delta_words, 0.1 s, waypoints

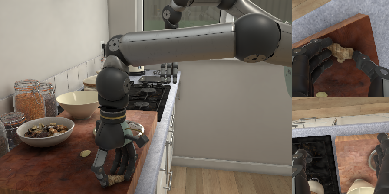R 98 235 1073, 0 100 0, -16 0 -99, 126, tips 0 -75 145, 23 74 147, 0 74 147, -23 74 147. L -79 382 593, -3 100 0, -61 -2 -79, 38, tips 0 31 146, 23 -24 148, 0 -24 148, -23 -21 147. Camera 1371, 0 29 96, 100 0 0

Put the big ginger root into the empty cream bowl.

R right 0 tipaway 0 L right 1 close 19t500467486i500518494m500520493r500515494
